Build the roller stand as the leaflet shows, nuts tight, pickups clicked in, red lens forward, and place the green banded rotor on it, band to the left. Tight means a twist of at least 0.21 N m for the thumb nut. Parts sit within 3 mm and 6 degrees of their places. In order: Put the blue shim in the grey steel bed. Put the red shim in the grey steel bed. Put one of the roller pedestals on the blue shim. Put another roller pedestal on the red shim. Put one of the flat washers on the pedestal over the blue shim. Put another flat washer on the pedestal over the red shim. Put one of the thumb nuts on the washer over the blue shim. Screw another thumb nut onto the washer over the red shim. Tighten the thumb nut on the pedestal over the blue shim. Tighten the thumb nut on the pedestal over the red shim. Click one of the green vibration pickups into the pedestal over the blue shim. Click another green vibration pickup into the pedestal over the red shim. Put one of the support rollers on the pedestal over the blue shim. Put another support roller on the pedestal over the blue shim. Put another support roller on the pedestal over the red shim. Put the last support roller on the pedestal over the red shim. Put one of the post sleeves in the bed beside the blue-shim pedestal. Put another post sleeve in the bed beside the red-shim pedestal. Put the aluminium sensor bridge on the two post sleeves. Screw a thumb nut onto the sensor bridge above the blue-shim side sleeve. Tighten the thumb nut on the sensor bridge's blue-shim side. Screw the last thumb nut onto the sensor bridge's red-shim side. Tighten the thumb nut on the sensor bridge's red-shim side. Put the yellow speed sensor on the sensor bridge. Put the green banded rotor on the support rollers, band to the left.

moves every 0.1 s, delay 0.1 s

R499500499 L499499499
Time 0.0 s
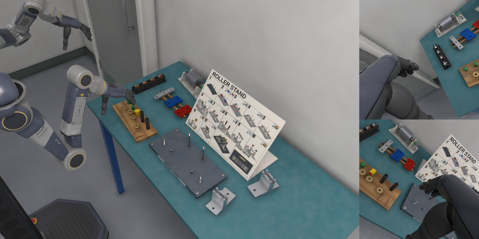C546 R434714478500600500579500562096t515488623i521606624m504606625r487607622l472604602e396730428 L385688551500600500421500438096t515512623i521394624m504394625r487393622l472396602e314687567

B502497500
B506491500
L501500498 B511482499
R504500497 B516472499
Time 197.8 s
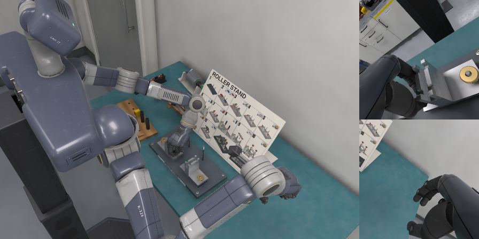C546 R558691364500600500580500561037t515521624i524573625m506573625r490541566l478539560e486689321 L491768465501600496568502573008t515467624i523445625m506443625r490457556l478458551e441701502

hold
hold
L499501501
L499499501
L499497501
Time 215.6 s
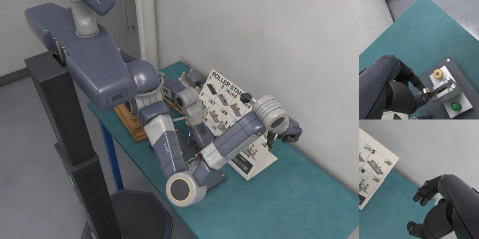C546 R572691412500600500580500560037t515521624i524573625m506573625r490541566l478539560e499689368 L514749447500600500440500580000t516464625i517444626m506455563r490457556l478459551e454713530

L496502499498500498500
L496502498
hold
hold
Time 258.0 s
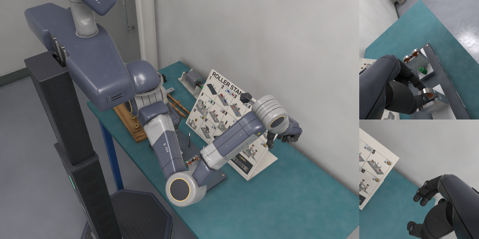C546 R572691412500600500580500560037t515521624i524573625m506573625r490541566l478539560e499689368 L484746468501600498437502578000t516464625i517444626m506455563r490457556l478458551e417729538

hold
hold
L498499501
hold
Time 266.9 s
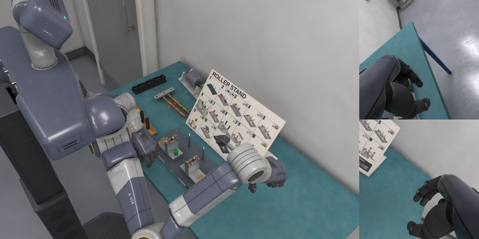C546 R552691373500600500580500561037t515521624i524573625m506573625r490541566l478539560e480689329 L463741430503600496435505576012t515472625i515434626m507457574r490460566l479461560e397729498

Lt499525502i502474502m498484536
Lt500534499i506468499m497456547
Lt501529496i505476497m499446534
Li506486497m502458514
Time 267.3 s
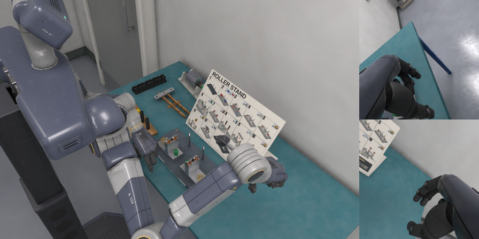C546 R552691373500600500580500561037t515521624i524573625m506573625r490541566l478539560e479689329 L463741429503600497435505576082t515505625i520400626m504418624r490460566l479461560e397729498

Lt500507498m503476501
hold
Lt500499500i501501500m500499499
L498500505500499500500t500491501i500512501m500511500
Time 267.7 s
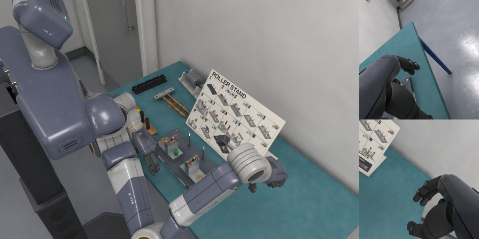C546 R552691373500600500580500561037t515521624i524573625m506573625r490541566l478539560e479689329 L463741429503600497435505576096t515512623i524394624m507395625r490460566l479461560e397729498

L497501513500497500500t500487501i500515501m500512500
L496503525500493500500t500485501i500513500m500512500
L496504536501490501500t500487500i500512500m500512500
L496503542500489501500t500487500i500512500m500512500e470502497
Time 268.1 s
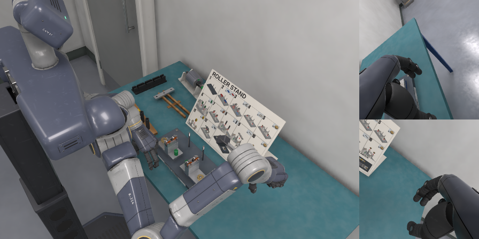C546 R552691373500600500580500561037t515521624i524573625m506573625r490541566l478539560e479689329 L463742437503600497429505571072t515497625i524411625m506409625r490460566l479461560e387732494

L496504544501489500500t500487500i500512500m500512500e475496514
L496506546501488501500t500488500i500511500m500512500e476492522
L495506549501488501500t500491500i500505500m500505500e475491521
L495505550500487501500t500498500i500504500m500505500
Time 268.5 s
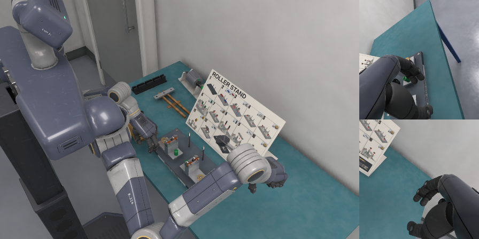C546 R552691373500600500580500561037t515521624i524573625m506573625r490541566l478539560e479689329 L462744459503600498417503556039t515480625i524427625m506425625r490460566l479461560e376729502

L495505550500487501500t500498500m500503500
L495506550501487501500i500502500
L495506550501487501500
L495505551501486501500t500497500i500502500m500502500
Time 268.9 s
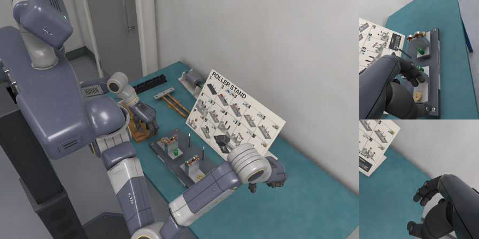C546 R552691373500600500580500561037t515521624i524573625m506573625r490541566l478539560e479689329 L460747478502600499409502540035t515479625i524429625m506428625r490460566l479461560e366725507

L495505551501487501500t500499500i501500500m500501500e486496500
L496506549500487501500i500499500
L496506546500488501500i500499500m500499500
L496507538501490500500
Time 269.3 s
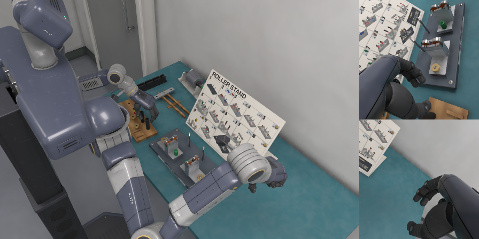C546 R552691373500600500580500561037t515521624i524573625m506573625r490541566l478539560e479689329 L459749502500600499402500519033t515477625i524429625m506429625r490460566l479461560e361723507

L497511523501494500500
L498512510
L498507502
L499502500
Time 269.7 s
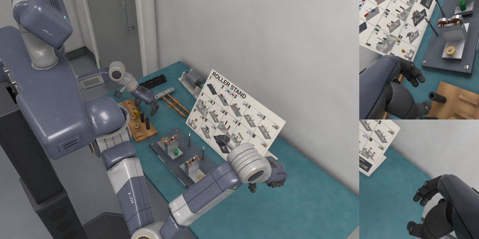C546 R552691373500600500580500561037t515521624i524573625m506573625r490541566l478539560e479689329 L458753509500600500401500514034t515477625i524429625m506429625r490460566l479461560e359723506

hold
hold
hold
L498505499500499500500
L497512498
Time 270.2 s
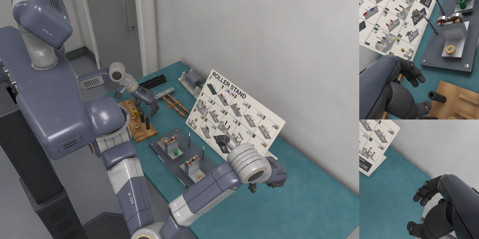C546 R552691373500600500580500561037t515521624i524573625m506573625r490541566l478539560e479689329 L458755508500600500401500514034t515477625i524429625m506429625r490460566l479461560e359723505

L497517498
L498520499
L499518500
L499515500
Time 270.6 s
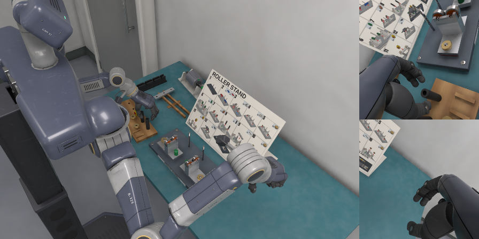C546 R552691373500600500580500561037t515521624i524573625m506573625r490541566l478539560e479689329 L458762508500600500401500513034t515477625i524429625m506429625r490460566l479461560e357724503

L499508499
L499502500
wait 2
Lt500495500i500505500m500505500
L498500500
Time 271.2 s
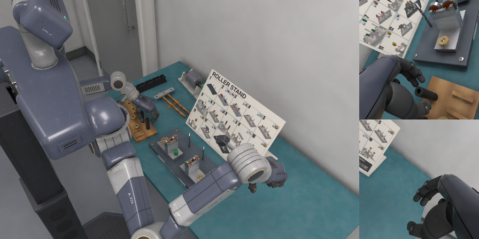C546 R552691373500600500580500561037t515521624i524573625m506573625r490541566l478539560e479689329 L458765508500600500401500513032t515476625i524430625m506430625r490460566l479461560e357724503

Lt500495500i500505500m500505500
Lt500495500i500505500m500505500
Lt499495500i500505500m500505500
Lt499496500i500505500m500505500
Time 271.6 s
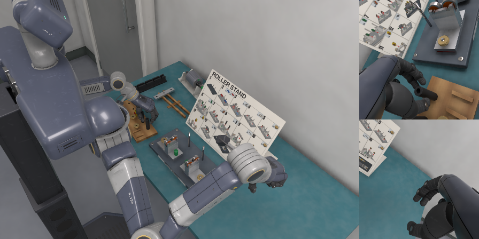C546 R552691373500600500580500561037t515521624i524573625m506573625r490541566l478539560e479689329 L458765508500600500401500513020t516471625i524436625m506436625r490460566l479461560e357724503

Lt500495500i500505500m500505500
Lt500495500i500505500m500505500
Lt500500499i500506500m500501500
Lt500496499i499502499m500502499
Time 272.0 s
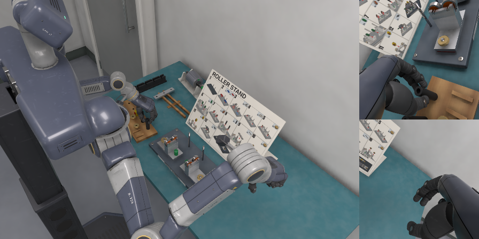C546 R552691373500600500580500561037t515521624i524573625m506573625r490541566l478539560e479689329 L458765508500600500401500513012t515468625i524442626m506440626r490460566l479461560e357724503

Lt501488496i499504498m500505497r500500498l500500499
Lt502484496i499504498m500506497r500500497l500500497
Lt502486496r500500497l501500497
Li499505498m499507497r500500497
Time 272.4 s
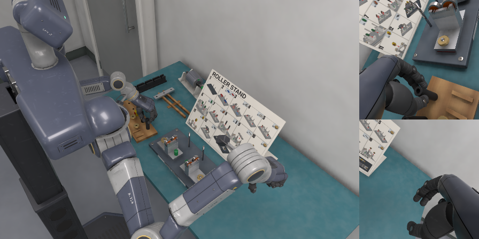C546 R552691373500600500580500561037t515521624i524573625m506573625r490541566l478539560e479689329 L458765508500600500401500513010t515466624i524442625m507440625r490460563l479461557e357724503

Lt501488496r500500497l501499498
Ll500500498
L499496500r500500497l500500498
L499491500l500500498
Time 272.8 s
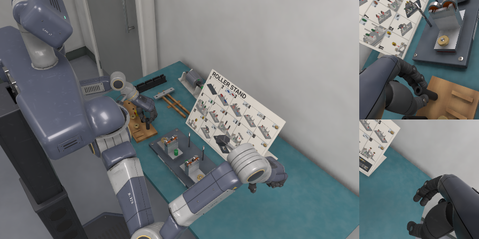C546 R552691373500600500580500561037t515521624i524573625m506573625r490541566l478539560e479689329 L458765508500600500401500513009t515465624i524442625m506440625r490460561l479460555e357724503

L499486500
L499483500r500499498l500499498
L498482500
L498484501
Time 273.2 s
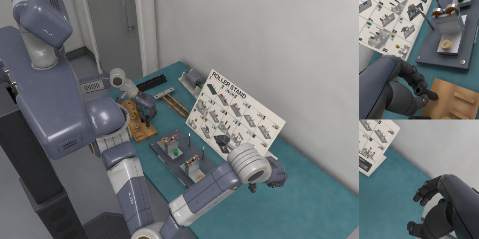C546 R552691373500600500580500561037t515521624i524573625m506573625r490541566l478539560e479689329 L458758508500600500401500513009t515465624i524442625m506440625r490459558l479460553e358723504

L499489500r500499498l500499499
L499495500
hold
Lr499498499
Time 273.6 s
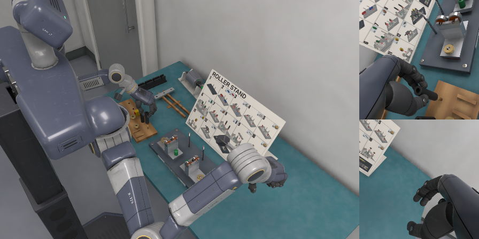C546 R552691373500600500580500561037t515521624i524573625m506573625r490541566l478539560e479689329 L458755508500600500401500513009t515465624i524442625m506440625r490458556l478459551e358723505

hold
L499495499
L501486498
L503474497
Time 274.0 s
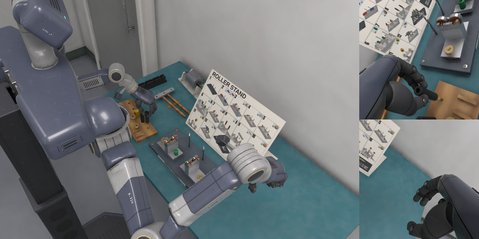C546 R552691373500600500580500561037t515521624i524573625m506573625r490541566l478539560e479689329 L459751507500600500401500513009t515465624i524442625m506440625r489457556l478458551e359723506

L505463495
L511457490
L520458484500501500500
L529468477t501487496i498507498m500508497
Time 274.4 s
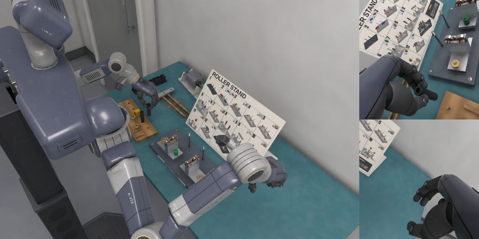C546 R552691373500600500580500561037t515521624i524573625m506573625r490541566l478539560e479689329 L466733502500600500401500514009t515465624i524442625m506440625r489457556l478458551e371720516

L536481471500501499500t501486496
L540491468500502499500t501484494i498508497m500509496
L541497467500502499500t501483494e550487510
L541500467501502499500e549486505
